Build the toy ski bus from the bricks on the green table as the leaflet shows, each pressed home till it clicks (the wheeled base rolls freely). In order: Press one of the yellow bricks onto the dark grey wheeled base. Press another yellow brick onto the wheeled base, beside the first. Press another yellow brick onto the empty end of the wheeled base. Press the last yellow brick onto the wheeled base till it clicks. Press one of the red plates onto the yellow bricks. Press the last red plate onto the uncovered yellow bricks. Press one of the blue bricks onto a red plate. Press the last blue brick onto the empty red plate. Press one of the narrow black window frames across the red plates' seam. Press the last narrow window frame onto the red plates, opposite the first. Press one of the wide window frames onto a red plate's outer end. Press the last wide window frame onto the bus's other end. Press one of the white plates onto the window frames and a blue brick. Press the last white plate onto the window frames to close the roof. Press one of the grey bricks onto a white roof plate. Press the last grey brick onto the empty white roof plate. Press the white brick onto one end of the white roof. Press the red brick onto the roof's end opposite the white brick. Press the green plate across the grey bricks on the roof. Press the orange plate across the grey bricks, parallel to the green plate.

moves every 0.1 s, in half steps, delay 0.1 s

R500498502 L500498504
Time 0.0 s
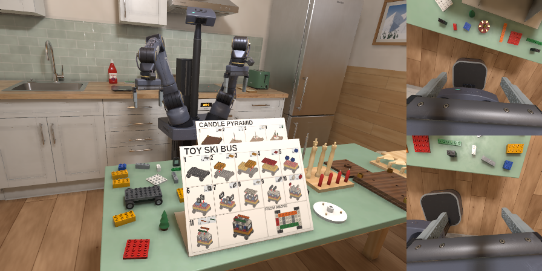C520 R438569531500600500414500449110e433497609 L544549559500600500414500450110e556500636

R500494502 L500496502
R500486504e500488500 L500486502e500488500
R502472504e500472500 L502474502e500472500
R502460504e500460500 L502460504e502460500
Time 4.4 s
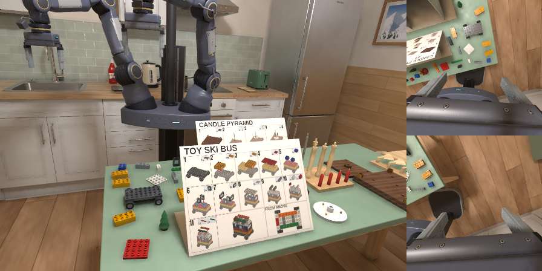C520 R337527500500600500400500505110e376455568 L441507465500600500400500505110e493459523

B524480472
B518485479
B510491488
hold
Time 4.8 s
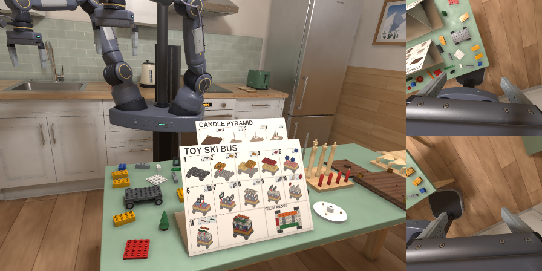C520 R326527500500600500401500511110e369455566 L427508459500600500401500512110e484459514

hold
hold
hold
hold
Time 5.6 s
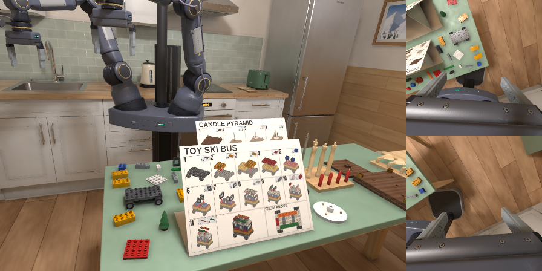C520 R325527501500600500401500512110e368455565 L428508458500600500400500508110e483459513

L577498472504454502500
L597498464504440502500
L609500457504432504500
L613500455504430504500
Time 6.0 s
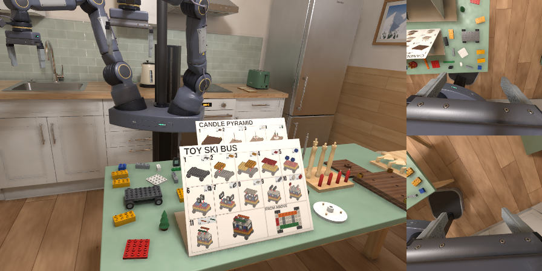C520 R325527501500600500401500512110e368455565 L447508451497600503406499467110e492458514

L615498451504430504500
L617498447502430504500
L619500447502430506500
L615502453502430506500
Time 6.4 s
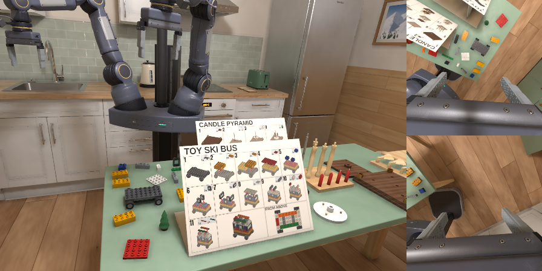C520 R325527501500600500401500512110e368455565 L471508439492600503436497424110e499458512

L615504453500430504500
L615504453500430504500
L613502451498430506500
L613500449498428506500
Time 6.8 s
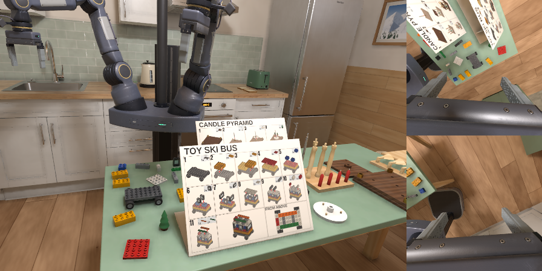C520 R325527501500600500401500512110e368455565 L493508430488599499477496403110e503460509

L613504449496430504500
L615508449496430504500
L617512451496430504500
L613518457496434502500
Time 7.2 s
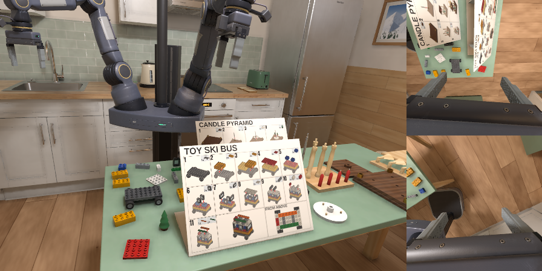C520 R325527501500600500401500512110e368455565 L520510417487599489536495407110e509468498

L603522461494438502500
L587522468494446502500
L560522480496460500500
L532522491498474500500
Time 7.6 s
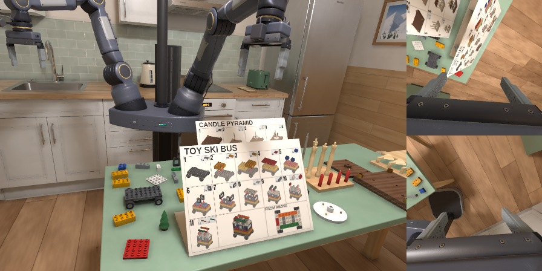C520 R326527500500600500401500512110e368455565 L539515410492598482569493428110e515475492

L510514498498486500500
hold
hold
hold
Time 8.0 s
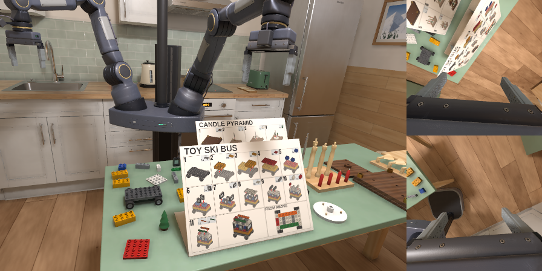C520 R325527501500600500401500512110e368455565 L540517410493598481574492433110e515475492

hold
L500498504
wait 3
R522498491500498500472 L480498515502502500472
R547496479500496500500 L459500527502506500500
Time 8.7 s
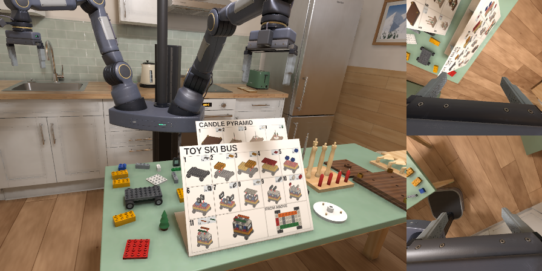C520 R326527500500600500401500512110e368455565 L540517410493598481574493433110e514473493

R579496468500494500500 L435506542502510498500
R605498457500492500500 L415516554504512498500
R615498449500490500500 L405532558504512498500
R619496443500490500500 L403548556506512498500
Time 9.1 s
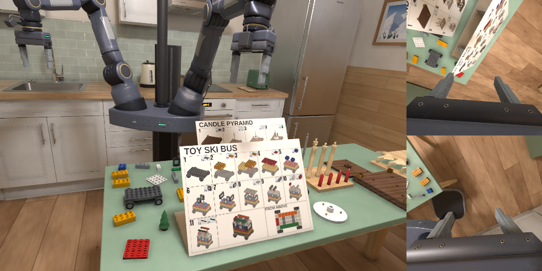C520 R344527492500600500400500506082e367455565 L525520419493598484568493427082e508462506

R623496445500490498500 L411564556506514498500
R621498449500490498500 L423574554506514498500
R623506451498490498500 L431584550506514498500
R621516453498490500500 L435592542504514498500
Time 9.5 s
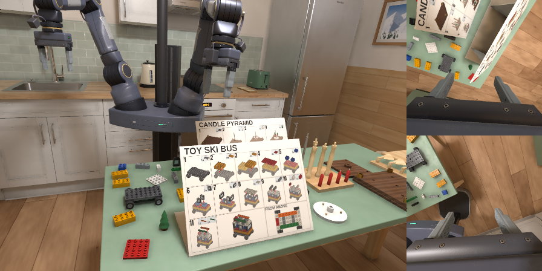C520 R371526480500600500400500499082e364456555 L506535431493599489560495420082e505458514

R613530457500490500500 L441600538504514498500
R609544457500490498500 L445610535504514498500
R603558461498490498500 L457612527504514498500
R597570466498490498500 L467612521504514496500
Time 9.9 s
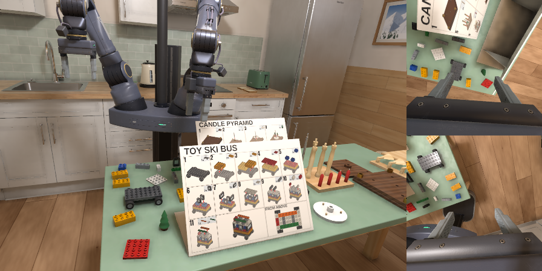C520 R392533472500600501400500492082e364458543 L495555437494599492553496415082e502459511

R589586466500490498500 L474614519504512496500
R575598466500490500500 L478614515504512498500
R561606470498490500500 L484614512504514498500
R551616477498490498500e524544411 L488618512504514496500
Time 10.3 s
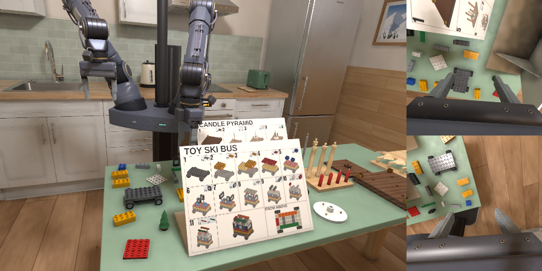C520 R413554463500600501401500484082e371465518 L488583441496600496543498410082e494469495

R540618481498490498500e522550417 L494616508502514496500
R534626485498490498500e528558417 L496620506502514498500
R526632487498490500500e530562423 L498608504502510498500
R518632492498490500500 L498586504502508498500
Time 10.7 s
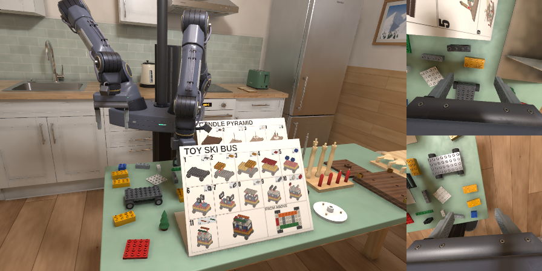C520 R422580459500600500403500477082e377477501 L487609442499600499533500406082e490484480

R512628496500490500500 L500562504500506498500
R506622498500492500500 L500542504
R502612500498492500500 L500522502500502500500
R498598500498492498500
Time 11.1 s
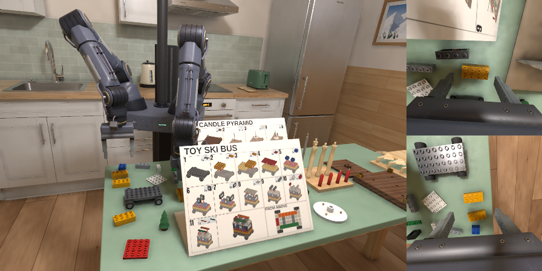C520 R425604458500600501404500471082e383488490 L487621443500600500530500405082e489491476

R498572502 L500498502
R498550504498498500500
R500522502
hold
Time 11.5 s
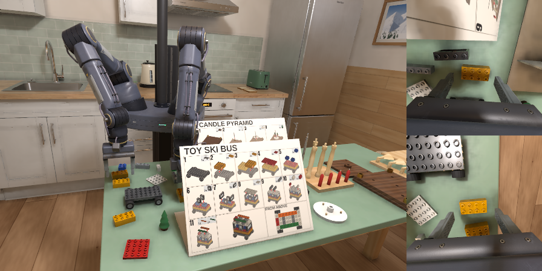C520 R425622458500600500406500467082e388499483 L487622443500600500529500404082e489492475

R498498502
hold
hold
hold
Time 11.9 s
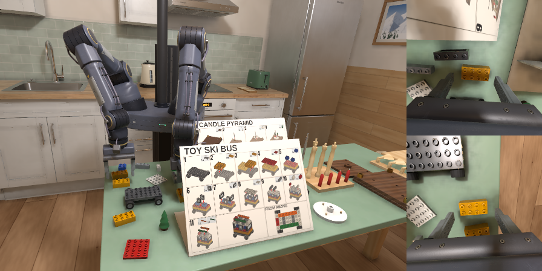C520 R425622458500600500406500467082e388499483 L487622443500600500530500404082e489492475

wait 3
R502508498 L502508500
R506520496 L504518500500498500500
R504530496 L504526500
R500530498e498532486 L502526502
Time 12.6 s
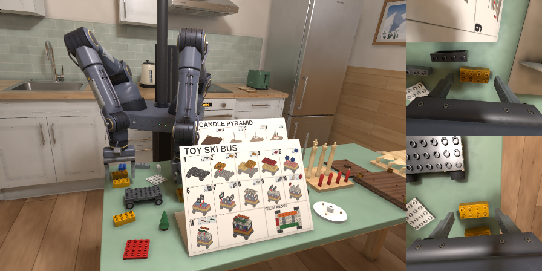C520 R426626457500600500406500467082e390502482 L488626442500600500530500405082e489495473

R498524502e496526490 L500520502
R498516502e502516494 L500512500
hold
R502500502
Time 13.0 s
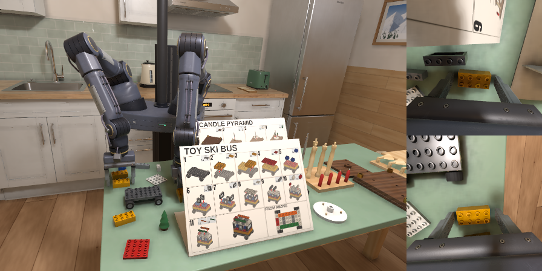C520 R426630457500600500406500467082e390505480 L488629442500600500530500405082e489498472

hold
R500498502500500500460 L500498502500500500460
R498498502502500500460 L500498502500500500460
R500498502500500500460 L500498502500500500460
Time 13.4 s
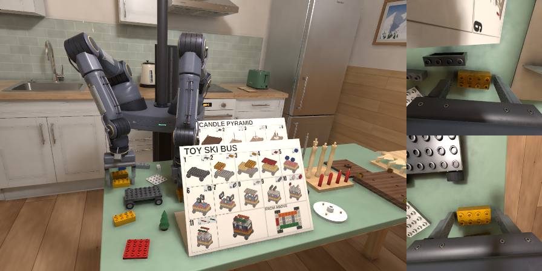C520 R426630457500600500406500467082e390506480 L488629442500600500530500405072e489498472

R500500502 L500498502500500500460
R500500502500500500460 L500500502498500500490
R498498502500500500460 L500500502498500500490
R498498502500500500490 L498500502500500498490
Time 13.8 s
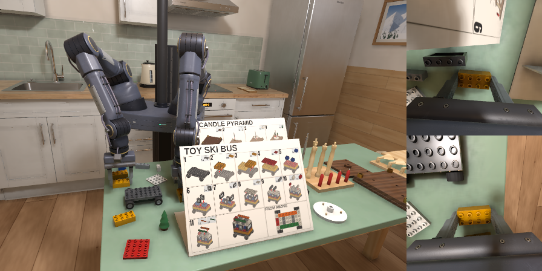C520 R426630457500600500406500467063e390506480 L488629442500600500530500405062e489498472

R500500502500500500490
R500494502500500500490 L500494502500500500500
R500486502 L500486502
R500476502 L500476502
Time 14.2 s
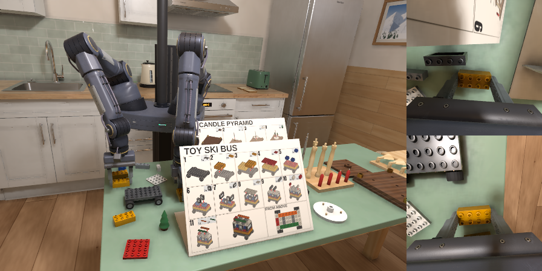C520 R426629457500600500406500467063e389505481 L488628442500600500530500405062e489497473

R500468502 L500466502
R502470502 L502468502
R502484502
L500494502
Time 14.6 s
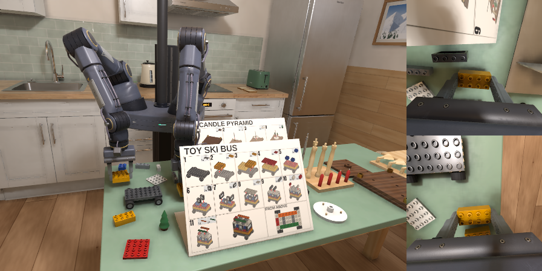C520 R426624457500600500406500467063e388501482 L488623442500600500530500405062e489492475

hold
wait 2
L500500502
hold
hold
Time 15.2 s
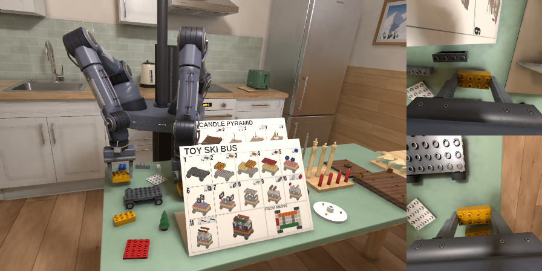C520 R426624457500600500406500467063e388501482 L488623442500600500530500405062e489492475

hold
R500472504 L496484502500512500500
R500444512500502500500 L490468500500526500500
R495418530 L472458495500544500500
R485410552500502500500 L454456489500558500500
